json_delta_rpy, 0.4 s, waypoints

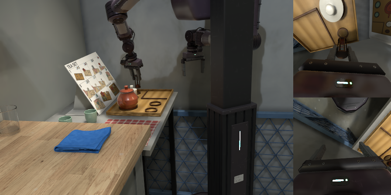R 421 -138 131, 0 0 -100, 0 100 0, 110. L 605 147 104, 13 -21 -97, 85 53 0, 35. Base. Camera -1028 701 515, 89 -33 -30, -37 -93 -7

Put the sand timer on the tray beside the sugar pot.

{"right": {"position": {"x": 0.1, "y": -0.3, "z": 0.0}}, "left": {"position": {"x": -1.6, "y": 3.2, "z": -2.3}, "rotation": {"roll": 0.0, "pitch": 0.0, "yaw": -0.1}, "grip": 0.00}, "base": {"forward": 0.1, "left": 0.0, "turn_left": 0.0}}
